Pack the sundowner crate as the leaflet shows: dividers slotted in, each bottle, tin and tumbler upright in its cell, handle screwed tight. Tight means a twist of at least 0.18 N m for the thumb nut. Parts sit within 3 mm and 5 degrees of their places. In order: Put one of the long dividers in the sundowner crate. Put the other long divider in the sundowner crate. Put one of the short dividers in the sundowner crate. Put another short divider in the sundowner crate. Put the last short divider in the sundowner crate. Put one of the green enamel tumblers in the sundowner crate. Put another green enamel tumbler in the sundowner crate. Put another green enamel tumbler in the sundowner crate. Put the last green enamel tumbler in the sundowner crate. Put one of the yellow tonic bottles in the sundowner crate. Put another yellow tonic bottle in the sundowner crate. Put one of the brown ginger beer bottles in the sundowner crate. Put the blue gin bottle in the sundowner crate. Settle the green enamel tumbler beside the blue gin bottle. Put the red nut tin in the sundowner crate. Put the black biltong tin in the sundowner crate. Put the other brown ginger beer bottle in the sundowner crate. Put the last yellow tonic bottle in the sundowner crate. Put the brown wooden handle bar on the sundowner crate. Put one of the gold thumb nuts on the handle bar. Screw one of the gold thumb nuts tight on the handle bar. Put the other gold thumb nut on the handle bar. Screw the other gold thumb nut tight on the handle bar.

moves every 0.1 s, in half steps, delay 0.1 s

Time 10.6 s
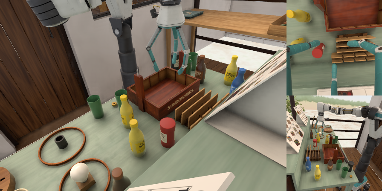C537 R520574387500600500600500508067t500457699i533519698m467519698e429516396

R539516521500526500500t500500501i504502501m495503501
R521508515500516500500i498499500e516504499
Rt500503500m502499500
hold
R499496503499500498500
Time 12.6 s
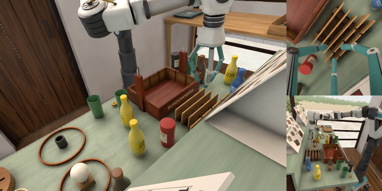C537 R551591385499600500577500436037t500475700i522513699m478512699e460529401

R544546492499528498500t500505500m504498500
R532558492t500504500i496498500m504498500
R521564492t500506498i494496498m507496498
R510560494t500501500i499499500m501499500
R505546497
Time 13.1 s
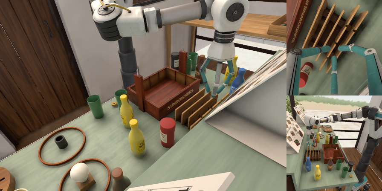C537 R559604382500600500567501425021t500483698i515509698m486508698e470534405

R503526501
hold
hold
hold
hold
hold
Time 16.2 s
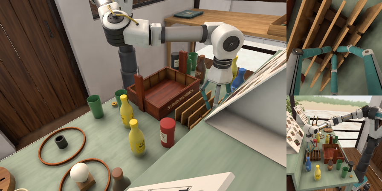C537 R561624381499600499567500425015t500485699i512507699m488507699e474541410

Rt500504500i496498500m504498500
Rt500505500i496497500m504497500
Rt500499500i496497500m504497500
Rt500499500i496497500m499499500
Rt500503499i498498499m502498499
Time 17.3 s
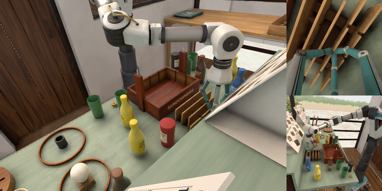C537 R561624381499600500567500426000t500493698i503502698m496502698e474541410

Rt500503498i495497496m506497496
Rt500491501i510505501m491505501
Rt500489501i511506501m489506501
Rt500489502
Rt500491502
Rt500492502
Rt500499500
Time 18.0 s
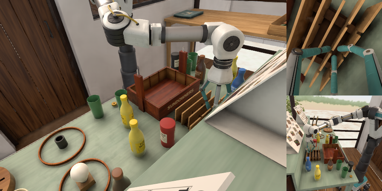C537 R561624381499600499567500425022t500481700i514508699m485508699e474541410

Rt500503499
hold
hold
R502496508t500501500
R506498510
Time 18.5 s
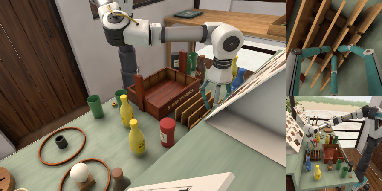C537 R561624381499600499567500425021t500482699i514508699m485508699e474541410

R512498516
R513498518502500499500
R513498518
R512498516
hold
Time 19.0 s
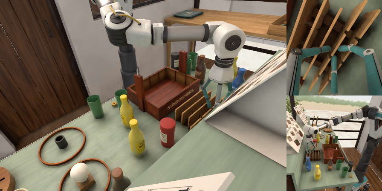C537 R564624384500600500567500425021t500483699i514508699m485508699e476542411

R504496507
hold
Rt500502500i498499500m502499500
Rt500504500i496498500m504498500
Rt500504500
Rt500504500i496498500m504498500
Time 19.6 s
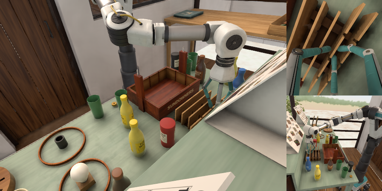C537 R565624385500600500567500425017t500485699i513507699m487507699e477542411

Rt500504500i497498500m504498500
Rt500504500i497498500m504498500
Rt500499500i496498500m504497500
Rt500499500i496497500m499500500
Ri496497500
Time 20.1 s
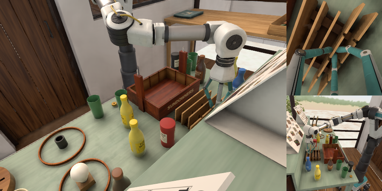C537 R565624385500600500567500425008t500489700i509506699m492506700e477542411

Ri496497500
Rt500506498i494496497m508495497
Rt500518493i479487489m523486490
Rt500529487i467480479m535480480
R499494503t500532485i463478476m537478477
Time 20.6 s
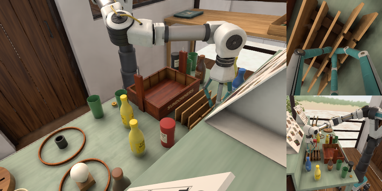C537 R565624385500600500567500425002t500489699i503503699m495503698e477542411

R499488503
R499480503498498501500
R501474502
R501468502
R499462503
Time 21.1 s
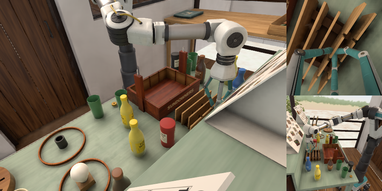C537 R565622385500600500567500426000t500491698i503503698m496503698e477541411

R498454504
R496448505e493478485
R498436504
R498428504
R493426511
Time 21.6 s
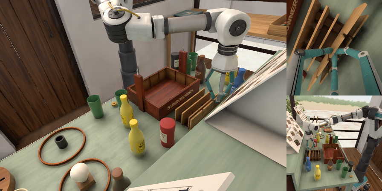C537 R565613385500600500567500426000t500491698i503503698m496503698e476537408

R484434524
R469456538
R457474548
R458488547
R467494539
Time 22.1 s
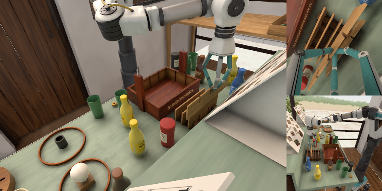C537 R560601390500600499567500426000t500491698i503503698m496503698e470535405

R482496525
hold
hold
hold
R487498517
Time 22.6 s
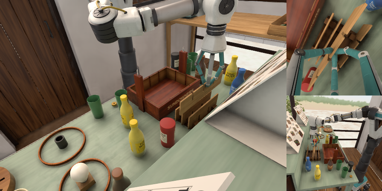C537 R556600395499600500567500426000t500491698i503503698m496503698e466535404

R472498534
R451498554497500499500
R437498569e439500488
R429498579496498500500
R427498584
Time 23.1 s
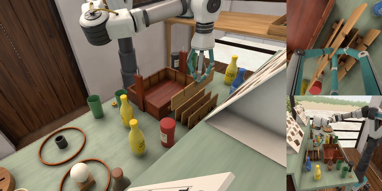C537 R550601402500600498567499426000t500491698i503504698m496503698e458536403

R429502586
R430502585498500501500
R437504576
R444504565499500503500
R454506554
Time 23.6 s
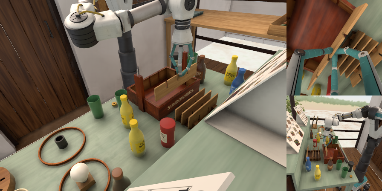C537 R533601421500600496568497427000t500491698i503504698m496503698e446537401

R462506545
R470506535
R477504528
R487502517
hold
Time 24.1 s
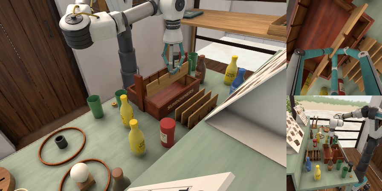C537 R526603429499600496568498427000t500491698i503504698m496503698e441538402

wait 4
R499498503
hold
hold
R500500504497500499500
R500502504
R499508506497498502500
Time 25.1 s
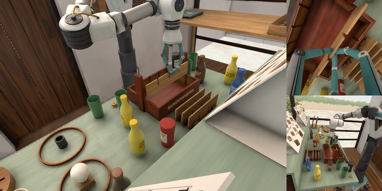C537 R525604429499600496568498427000t500491698i503504698m496503698e441538402

R498510504497498502500
R499510503497498502500
R500506504
R500502504
hold
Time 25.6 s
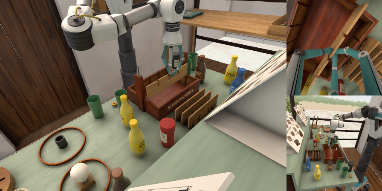C537 R525606429498600494569497427000t500491698i503504698m496503698e442539402

hold
R499498503
R498500504
R499504503
R499508503
R499510503
R499510503
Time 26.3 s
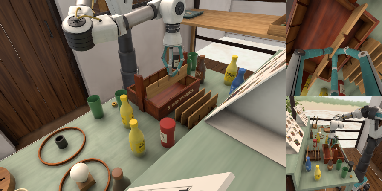C537 R525607430498600494569497427000t500491698i503504698m496503698e442540403

R498508501
R498506501
hold
R499500503
hold
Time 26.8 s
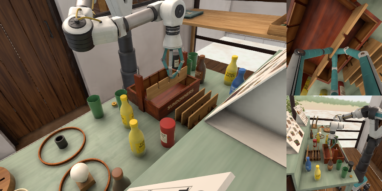C537 R525609429498600494569497427000t500491698i503504698m496503698e441541403

hold
R499500503
R499504503
R499510503
R497516502
R497520502
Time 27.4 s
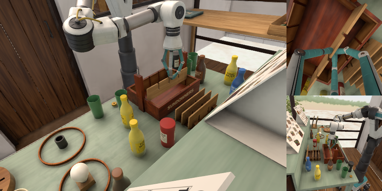C537 R525611430498600494569497427000t500491698i503504698m496504698e442541403

R496524500500500500500e492498498
R497526499
R494528499t500529487
R494536499
R494542499m535478478
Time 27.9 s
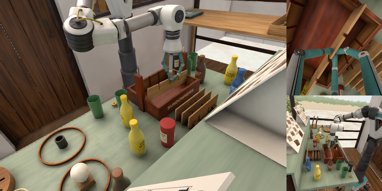C537 R526615430499600494569497427000t500492697i503504698m496504698e441542403

R494542499
R494538499
R496534500
R497530499
R498524501
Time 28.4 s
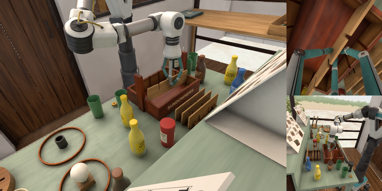C537 R525621430498600494569497427000t500492697i503504698m496504698e441544404

R498520501
hold
hold
hold
R498508501t500522491i472482484m527483485
R498502501t500508498i490494496m510494496
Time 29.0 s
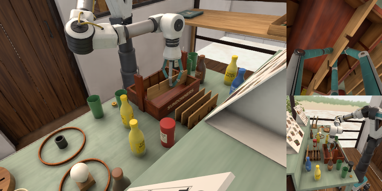C537 R525622429498600494569497427000t500491697i503504698m496504698e441544405

Rt500499500i501500500m499500500
R497500499t500499500m499500500
R489494493t500499500i501500500m499500500
R476484484502500499500t500501499i499499499m501499499
R458474467503502498500t500498499i501501499m498501499
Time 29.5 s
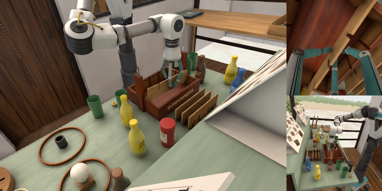C537 R524622428498600494569497427005t500488698i505505699m494505698e440544404

R446468454t500497500i503502500m497502500
R437464447503502498500t500489501i513506500m489505501
R436462445504502500500t500493502i509504501m493503502
R435460444504502500500t500494501i508503500m493503501
R436460445504502500500t500499501
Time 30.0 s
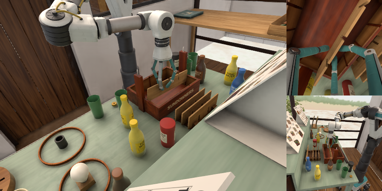C537 R512615418499600497568498426025t500479699i515510699m485509699e426533401

R446466454t500501500i502500500m497501500
R457474465
R477484481503500501500t500501500
R490490492
hold
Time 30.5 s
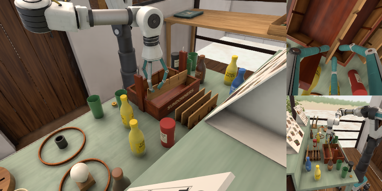C537 R502610409500600499567500426028t500479699i518510699m482510699e414521400

hold
hold
R498500504t500502500i498499500m502499500
R496500505499502498500t500503499i496498499m504498499
Rt500513496i484491494m517490494
Rt500503500i497498500m503498500
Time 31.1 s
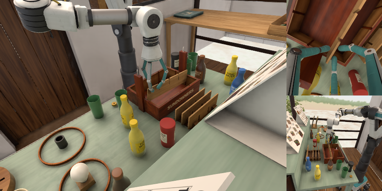C537 R502610409500600500567500426022t500482699i515509699m485509699e413520400

Rt500501502i500500502m501500502
Rt500494502i507504503m498501503
Rt500496501i504502501m502498501
Rm504497500
Rm504497500
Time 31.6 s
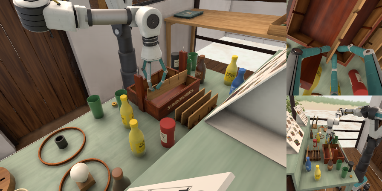C537 R502610409500600500567500425017t500482699i514508699m491505700e413520400

Rm504497500
Rm505497500
Rt500503499i497499499m503498498
Rt500516495i482489493m518489491
Rt500527489i468481484m531481481
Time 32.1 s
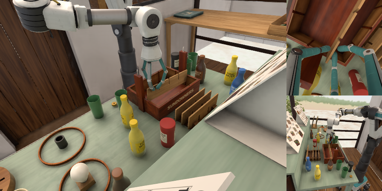C537 R502610409500600500566500425014t500482699i514508699m495504700e413520400

Rt500529487i465480480m535478477
Ri468482482
Rt500527488i468482482m535478477
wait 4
R499496506
hold
hold
hold
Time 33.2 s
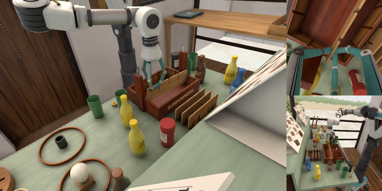C537 R502610409500600499566500425000t500490697i506503696m499503698e413520400

R499498506
R499500506
R498504504
R497508502
R497512502
R497512502
R497512502
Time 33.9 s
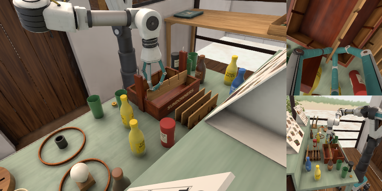C537 R502612409500600500566500425000t500490697i506503696m499503698e413520400

R498510504
R498510504
R498510504
R498510504
R498506504
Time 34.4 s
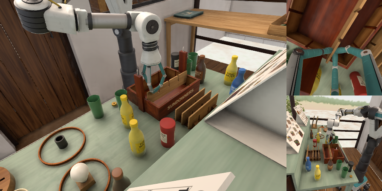C537 R501614409500600499566499425000t500490697i506503696m500503697e413521401

hold
R498500504
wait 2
R497504502
R497508502
R497512502
